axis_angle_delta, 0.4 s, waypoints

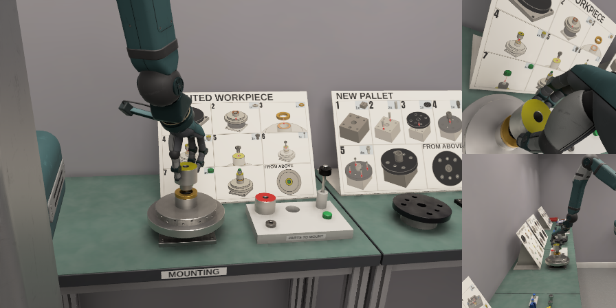R 459 -300 152, 5 5 -100, 72 -70 0, 41, tips 15 18 124, 24 75 125, 5 74 125. Camera -328 -173 483, 90 -26 -35, -27 -96 3

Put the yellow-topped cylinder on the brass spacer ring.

position: 0.0 0.0 -1.0; rotation: 0.58 -0.44 -0.68 0.6; gripper: 2.6; thumb: 0.3 4.0 -1.4; index: -0.2 -2.0 -0.5; middle: 0.0 -1.9 -0.7
